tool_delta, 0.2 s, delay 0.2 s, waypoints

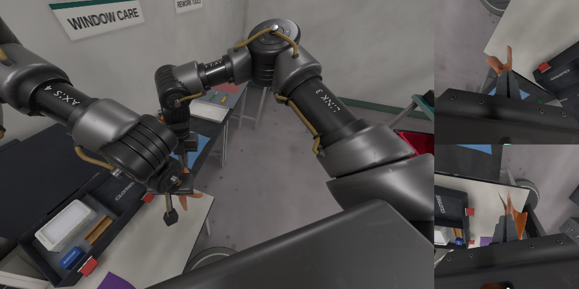R -120 452 309, -1 98 -21, 100 1 1, 3. L -120 454 200, 0 98 21, -100 0 -1, 2. Base. Head -17 48. Camera 670, 0 75 67, 100 0 0

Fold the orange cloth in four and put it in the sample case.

R499500500500501501498 L501500499500500500502 B500500640 E501500
